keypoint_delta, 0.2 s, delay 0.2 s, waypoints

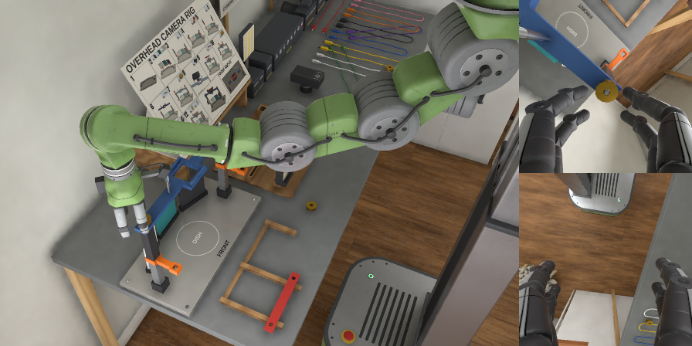R 566 941 1192, 0 100 0, -96 0 26, 126, tips 18 -74 147, 18 74 147, -18 74 147, -18 -74 147. L -254 851 655, 0 100 0, 26 0 -97, 44, tips 18 30 147, 18 -30 146, -18 -30 147, -18 29 147. Base. Camera 1133, 0 73 68, 100 0 0

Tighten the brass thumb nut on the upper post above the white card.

R500500500501501502500500500m500500500r500500500 L513501488538499542459499458t500500499i500500500m500501499r500499499 B500500500
